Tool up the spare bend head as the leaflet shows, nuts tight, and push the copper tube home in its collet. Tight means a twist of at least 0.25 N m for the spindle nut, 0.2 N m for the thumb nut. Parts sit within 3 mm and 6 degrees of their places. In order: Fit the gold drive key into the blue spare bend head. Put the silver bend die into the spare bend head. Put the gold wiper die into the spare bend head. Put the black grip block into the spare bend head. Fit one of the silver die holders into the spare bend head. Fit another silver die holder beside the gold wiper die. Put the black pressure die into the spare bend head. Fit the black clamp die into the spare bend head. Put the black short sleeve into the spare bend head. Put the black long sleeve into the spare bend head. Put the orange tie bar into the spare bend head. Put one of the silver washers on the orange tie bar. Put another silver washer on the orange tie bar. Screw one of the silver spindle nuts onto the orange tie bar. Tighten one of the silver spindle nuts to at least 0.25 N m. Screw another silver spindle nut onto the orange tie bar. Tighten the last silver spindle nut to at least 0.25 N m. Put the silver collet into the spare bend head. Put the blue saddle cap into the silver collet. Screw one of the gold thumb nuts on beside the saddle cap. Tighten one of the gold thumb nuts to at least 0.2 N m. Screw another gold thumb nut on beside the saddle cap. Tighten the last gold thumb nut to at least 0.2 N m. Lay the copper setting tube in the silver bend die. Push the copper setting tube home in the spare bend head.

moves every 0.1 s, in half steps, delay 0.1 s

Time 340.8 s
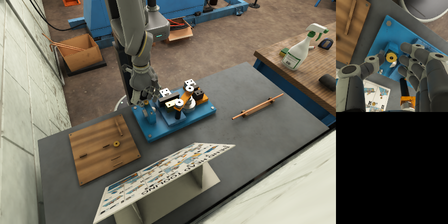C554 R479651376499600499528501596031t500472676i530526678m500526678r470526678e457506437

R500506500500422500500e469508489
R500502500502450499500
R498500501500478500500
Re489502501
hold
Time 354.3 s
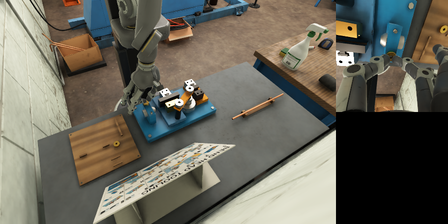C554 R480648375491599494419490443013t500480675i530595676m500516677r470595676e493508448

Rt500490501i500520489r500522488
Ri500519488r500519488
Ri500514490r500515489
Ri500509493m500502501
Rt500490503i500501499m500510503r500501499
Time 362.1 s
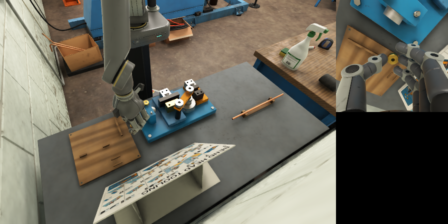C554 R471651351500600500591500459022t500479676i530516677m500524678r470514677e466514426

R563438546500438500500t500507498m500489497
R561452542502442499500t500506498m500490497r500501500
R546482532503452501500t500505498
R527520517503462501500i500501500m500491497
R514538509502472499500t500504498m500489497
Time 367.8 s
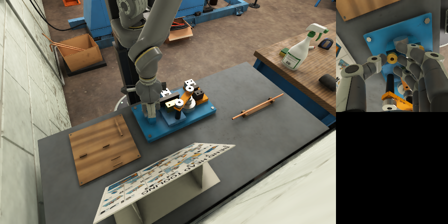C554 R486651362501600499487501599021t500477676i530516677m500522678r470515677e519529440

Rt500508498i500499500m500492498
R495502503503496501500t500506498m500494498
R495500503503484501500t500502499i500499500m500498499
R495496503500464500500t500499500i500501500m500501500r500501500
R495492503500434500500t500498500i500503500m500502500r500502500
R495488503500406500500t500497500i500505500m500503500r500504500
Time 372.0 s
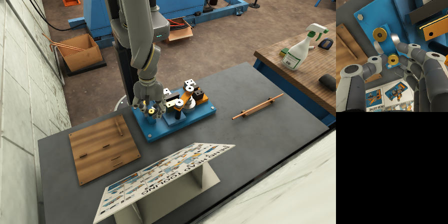C554 R485651363500600500599500485021t500479674i530516676m500524678r470516676e471512430

R503498496500608500500t500512496
R503498496498610501500t500511497r500499500
R500498496498610501500t500510496i500500501m500489497
R499498494500610500500t500509497i500501501r500501501
R499500494500610500500t500508498i500502501m500490498
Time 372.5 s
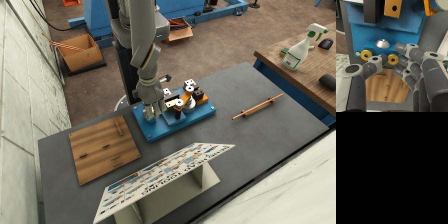C554 R486651363500600500536500407021t500479675i530514676m500524678r470515676e480512432

R497500495501610502500t500507498i500502500m500491498r500502501
R495500496501610502500t500506498i500503500m500493498r500502501
R495500496498608501500t500505498m500494498r500503501
R495500498498608501500t500505498
R495500498500610500500i500501501m500495499
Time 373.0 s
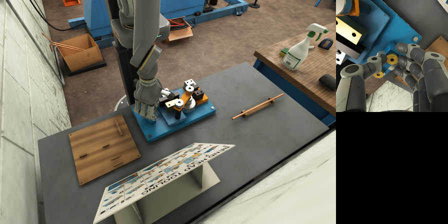C554 R487651363501600500429501430022t500477676i530517676m500522678r470518677e491514434

R495502498500610500500t500508498
R496502500501610502500t500509497i500499500m500495498r500499499
R496500500501610502500e555524510
R496502500501610502500r500499500
R496500502500610500500
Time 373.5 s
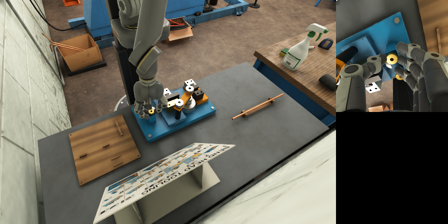C554 R487651362501600500404501529022t500477676i530517677m500522678r470517676e504520437

R496500502500610500500
R495502503501610502500m500494498
R496500502501606502500
R496500502501586502500
R496502502500560500500
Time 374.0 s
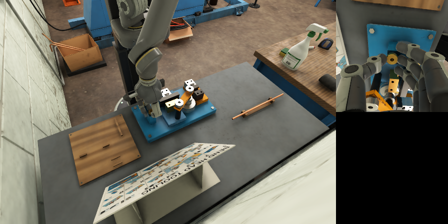C554 R486651362501600500465501594022t500477676i530517677m500522678r470517677e518528439

R497502504500532500500
R497500504t500507498
hold
Rm500494499
R497500504500496500500t500506498m500496499
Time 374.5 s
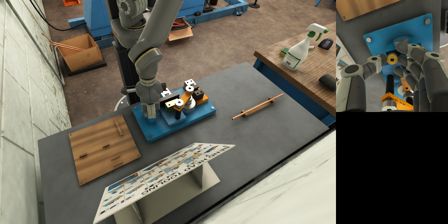C554 R486651362501600499485501599022t500477676i530517677m500522678r470517677e520530440

R497498504500484500500t500502499m500499499
R497496504502464499500t500499500i500501500m500501500r500501500
R496490502503430501500t500498500i500503500m500502500r500503500
R496486502500400500500t500497500i500504500m500504500r500504500
R498488501500388500500t500497500i500505500m500504500r500505500
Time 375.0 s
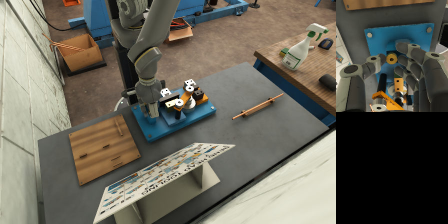C554 R486650362500600500447500585026t500475676i530518677m500524678r470519677e512524439

R498494501500386500500i500505500m500502500r500505500
R500498500500386500500i500505501r500505501
R500500500500386500500t500499500
R500498500499388498500i500503501
R499498498499388498500
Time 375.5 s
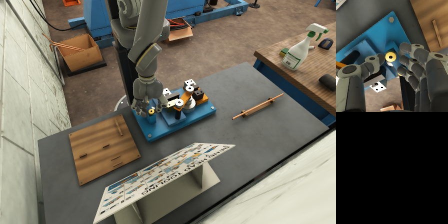C554 R486649362500600500400500490031t500472676i530525678m500526678r470525678e497516437

R499500498500388500500r500501500
R502500499500388500500
R502500499500388500500
R500500500500386500500
R500498500500386500500
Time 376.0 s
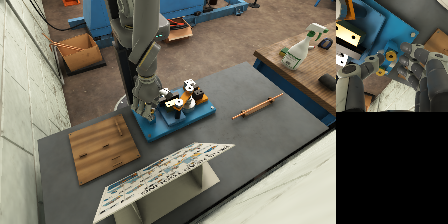C554 R486649362500600500463500407031t500472676i530526678m500526678r470526678e485512435

R501500502502388499500
R501500502502388499500
R502500499500386500500
R500504500500388500500
R501508502500388500500
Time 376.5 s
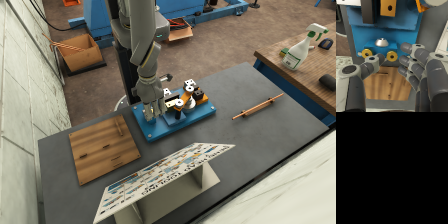C554 R486649363499600500567501426031t500472676i530526678m500526678r470526678e475511432

R501512502500388500500
R499512503500392500500
R498508501499412498500
R500502500499440498500
R500500500500470500500
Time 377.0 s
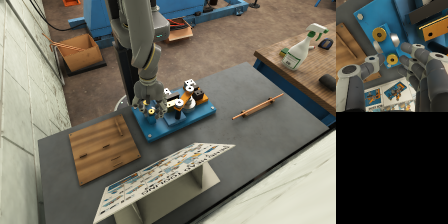C554 R485651363500600499599500513031t500472676i530526678m500526678r470526678e468512430

hold
R502500499500500500500
hold
Rt500505500i500496500m500496500r500496500
Rt500506500m500495500
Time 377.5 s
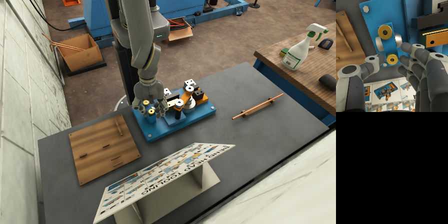C554 R486651363500600499598500521030t500472676i530526678m500526678r470525678e468512430

R500500500502502499500i500496500m500495500r500496500
R500500500502504499500t500501500i500501500m500499500r500501500
R500500500500506500500t500507497i500498499m500496498r500498499
R500500500500512500500t500513494i500494498m500493497r500494498
R500500500500520500500t500516494i500493498m500491497r500493498
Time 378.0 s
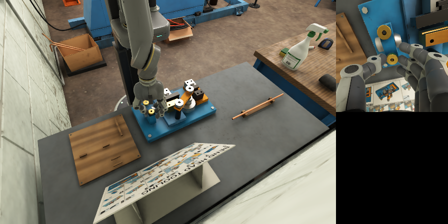C554 R485651363500600500599500515022t500478675i530521677m500523678r470521677e468512429

R500498500500536500500i500494498r500494498e521498505
R503498501500558500500i500496499m500489497r500496499
R504498500501582502500
R504498500501600502500t500511496i500499500r500499500
R504498498498608501500t500510497i500501501m500489497r500501501
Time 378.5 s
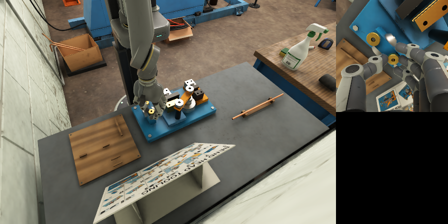C554 R485652363500600501588500453021t500480675i530515675m500524678r470514675e474512431

R503498496498608501500t500509497m500490497
R503498496500608500500t500508497i500502501m500491498r500502501
R503498496500610500500t500507498m500492498
R500498496501610502500t500507498i500502501r500502501
R498498496501610502500t500506498m500493498
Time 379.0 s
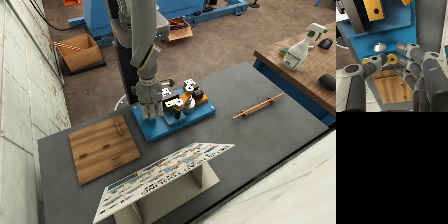C554 R487651363500600501503501400021t500478676i530517677m500523678r470517677e484513433

R498498496498610501500i500502501r500502501
R497498499498608501500t500505498i500502500m500495498r500502500
R497500499500608500500m500495499
R497500499500610500500
R496498500501610502500t500506498
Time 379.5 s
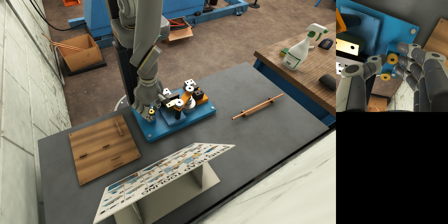C554 R487651362501600501409501457022t500477676i530519677m500523678r470519677e494515435

R496498500501608502500t500508497i500499500m500494498r500499500
R497500499500608500500
R496500500500608500500t500509497m500493498e554526512
R496498502501608502500i500499500r500499500
R496498502501608502500m500494498
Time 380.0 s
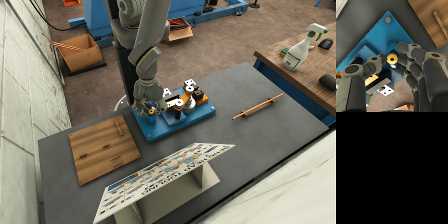C554 R487651362501600500418500557022t500477676i530518677m500522678r470518677e508522437

R496500502501610502500
R497500504501606502500t500508497
R497498504501584502500
R497498504500560500500t500507498i500501500r500501500
R497500504500532500500
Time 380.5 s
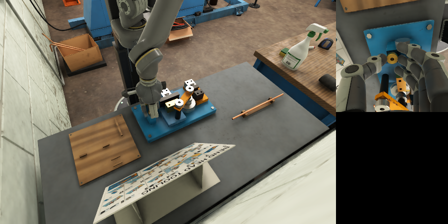C554 R486651362501600500481500598022t500477676i530518677m500522678r470518677e520531439

hold
Rm500495498
hold
R497498504500498500500t500506498m500496499
R497496504500484500500t500502500m500499500
R497494504500464500500t500499500i500501500m500501500r500501500
R497488504500432500500t500498500i500502500m500502500r500502500
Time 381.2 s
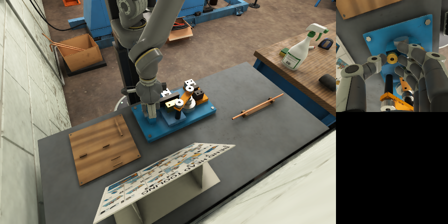C554 R486651362501600500476500597023t500476677i530518677m500523678r470518677e519529440

R499486503500402500500t500497499i500504500m500504500r500504500
R498490501500388500500t500497499i500505500m500505500r500505500
R499494498500386500500t500496500m500502500
R499498498500388500500t500498500i500504501r500504501
R500498500500388500500
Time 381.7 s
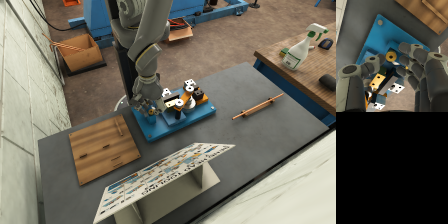C554 R486649362501600500406500535031t500472676i530524677m500527678r470524677e504519438

R500498500500388500500r500502501
R499498498500390500500
R502500499502390499500i500501500r500501500
R502500499502388499500
R500500500499388498500
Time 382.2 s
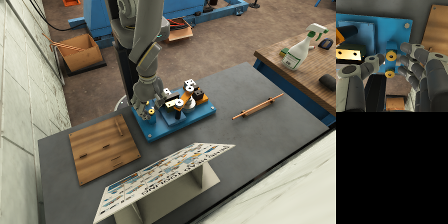C554 R487649362500600501426501433031t500472676i530526678m500527678r470526678e491514436

R500500500499390498500
R500498500500388500500
R502498499500388500500
R503500501502390499500
R501502502502390499500
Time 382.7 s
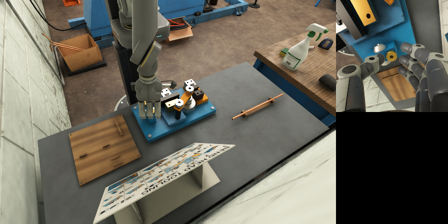C554 R487648363500600500525500403031t500472676i530526678m500527678r470526678e480511434

R500504500500388500500
R500508500500388500500
R501512502499388498500
R501512502499394498500
R498508501500414500500
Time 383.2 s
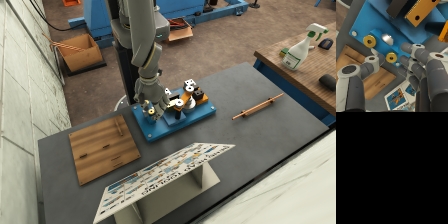C554 R486651363500600500597500477031t500472676i530526678m500527678r470526678e471512431

R500502500500440500500
R500500500500470500500
R500500500500490500500
hold
hold
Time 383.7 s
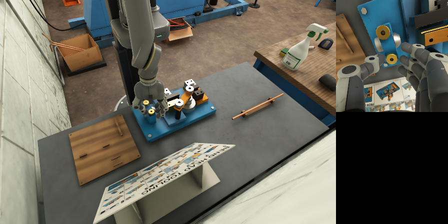C554 R486651363500600500599500517031t500472676i530526678m500527678r470526678e469512430

R500500500500504500500t500505500i500496500m500495500r500496500
Rm500494500r500495500
R500500500500504500500t500505500i500496500m500494500
R500500500500506500500t500501500i500499500m500499500r500499500
R500500500500512500500t500508497i500498499m500497498r500498499
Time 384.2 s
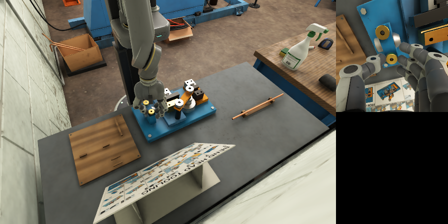C554 R486651363500600500599500513024t500475676i530523678m500522679r470522678e469512430

R500500500500520500500t500514494i500494498m500493497r500495498
R500500500500536500500t500517493i500493498m500491497r500493498
R500498500500556500500
R502498499500582500500t500515495i500496499m500489497r500496499e531498506
R504498498500600500500t500514495m500488496
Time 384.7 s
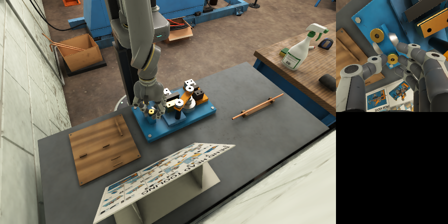C554 R485651363500600500597500476021t500479675i530516676m500523678r470516676e473512430

R504498498500606500500t500512496
R503498496500608500500t500511496i500500501
R501498497498608501500t500510497i500501501m500489497r500501501
R500498496499608503500t500509497i500502501m500490497
R498498496500608500500t500508497r500502500
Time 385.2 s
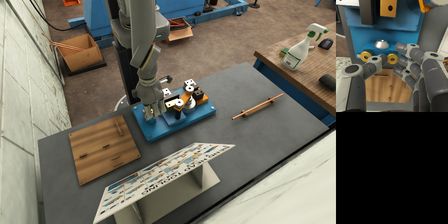C554 R486651363500600501520501402021t500478675i530515676m500523678r470515676e483513433

R498498496500608500500i500502500m500491497r500502500
R498498496500608500500t500507498m500492498
R496498497500608500500i500502500
R496498497501608502500
R496500497501608502500e550516510
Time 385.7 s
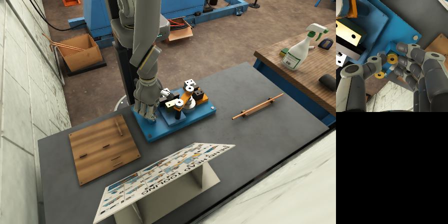C554 R487651363501600501426501433022t500477676i530518676m500522678r470517676e493515434

R496500500498608501500
R496498500498608501500
R496500500501608502500
R496500500501608502500
R496500502501608502500
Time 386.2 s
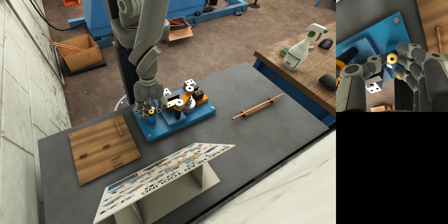C554 R487651362501600501402501521022t500477676i530518677m500522678r470517676e506520437

R496500502500606500500
R496500502500606500500
R496500502501604502500
R497500504501586502500r500501501
R497500504501562502500
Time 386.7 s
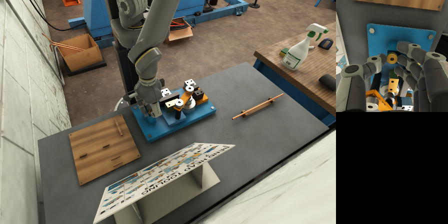C554 R486651362501600500465500594022t500477676i530518677m500522678r470517676e519530439

R497498504500532500500
hold
hold
R496498502501484502500t500506498m500495498
R496494502501464502500t500502499m500498499
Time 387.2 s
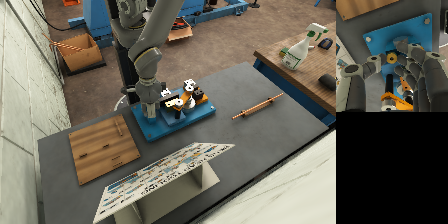C554 R486651362501600499483501599021t500477676i530518677m500522678r470518677e521531440

R497488504500432500500t500499500i500501500m500501500r500501500
R499484503502402499500t500498500i500503500m500502500r500503500
R498488501502392499500t500496500i500504500m500504500r500504500
R499496498500390500500t500495500i500505500m500505500r500506500
R499498498500390500500i500504501r500505501
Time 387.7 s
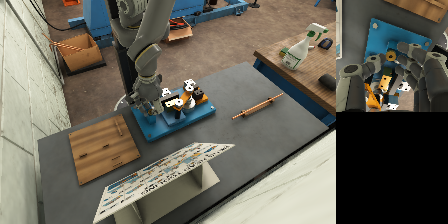C554 R486649362501600500417500556027t500474676i530521677m500524678r470521677e508521439

R500498500500390500500i500504501m500502500r500504501
R500500500499390498500i500503501
R500500500500392500500
R499500498500392500500r500501500
R501500497500390500500
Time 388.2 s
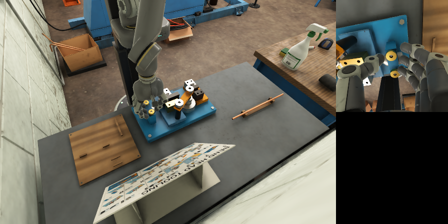C554 R486648362500600500411500454032t500471676i530526678m500527678r470526678e494514436

R500500500500390500500
R500498500502390499500
R500498500502392499500
R502498499499392498500
R501500502500390500500
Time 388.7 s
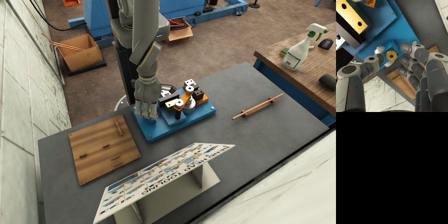C554 R486648362500600500508500400032t500471676i530526678m500527678r470526678e483511434

R501502502500390500500
R502504499502392499500
R500508500500392500500e477502490
R498512501500390500500
R501512502500394500500
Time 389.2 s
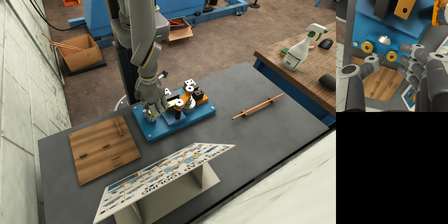C554 R486650363499600500587500450032t500471676i530526678m500527678r470526678e475511432

R500508500500416500500
R498502501500440500500
R501500502500468500500
hold
R500500500
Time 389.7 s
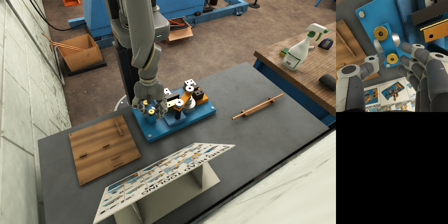C554 R486651363499600500600501508032t500471676i530526678m500527678r470526678e471512430

hold
Rt500505500i500497500m500495500r500496500
Ri500496500r500495500
R500500500500504500500t500505500m500494500r500495500
R500500500500506500500t500504500i500496500m500496500r500496500
R500500500500506500500t500507497i500498499m500496498r500497499
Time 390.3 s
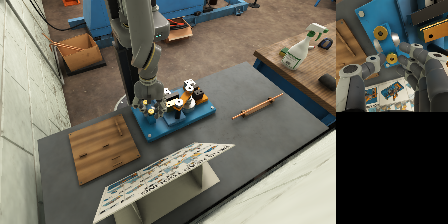C554 R486651363499600500600501505024t500475676i530522678m500523679r470521678e471512430

R500500500500510500500t500514494i500495498m500492497r500495498
R500500500500518500500t500516493i500494498m500491496r500494497
R502498499500538500500t500513495i500496499r500496498
R504498498500558500500t500513496i500497500m500489497r500497500
R505500497500580500500t500512496m500488497
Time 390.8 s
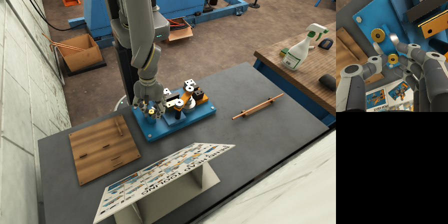C554 R485651363499600500598501482021t500479675i530516676m500524678r470515675e473512431

R503500496500596500500i500499500r500499500
R503498496500604500500t500511496
R502500495500606500500t500509497i500501500m500490497r500501500
R502500495498606501500t500508497i500502500
R502500495498606501500t500508498m500491498r500502501
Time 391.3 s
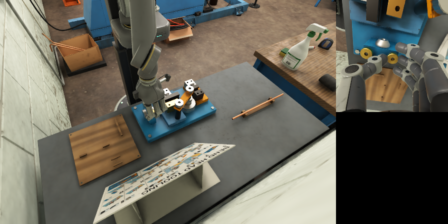C554 R486651363500600501533501406022t500478675i530516676m500523678r470515676e481513432

R500500496500606500500t500508498i500502501m500492498r500502501e540508508
R497500495500606500500
R498500496498604501500
R496500497498604501500t500508497m500494498r500501500
R496500497500606500500
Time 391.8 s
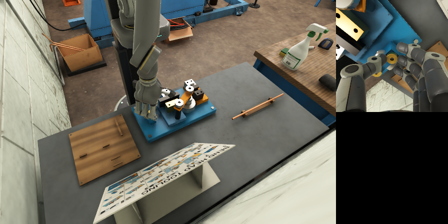C554 R487651363501600501446501416022t500477676i530518677m500522679r470516677e492515434

R496500497501606502500t500507498i500501500r500501500
R497502499501606502500t500506498
R497500499498606501500
R496500500498606501500t500507498
R497500499501606502500
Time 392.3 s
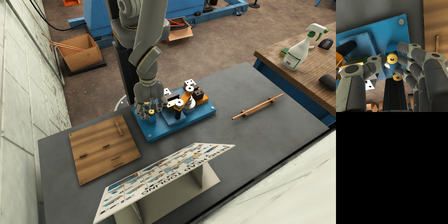C554 R487651362501600500400501502022t500477676i530519677m500523679r470517677e504519437

R498500501501606502500e559534509
R498500501501606502500t500508497i500499500m500493498r500499500
R499500503500604500500
R499502503500600500500
R498500501501582502500t500507498
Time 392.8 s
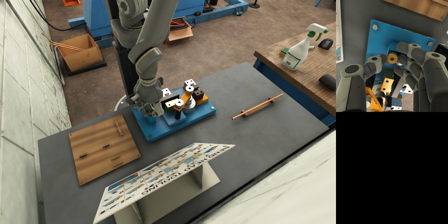C554 R486651362501600500450501586022t500478676i530518677m500523679r470517677e518529439

R499500503501558502500
R499502503500532500500
hold
Rt500506498r500501500
hold
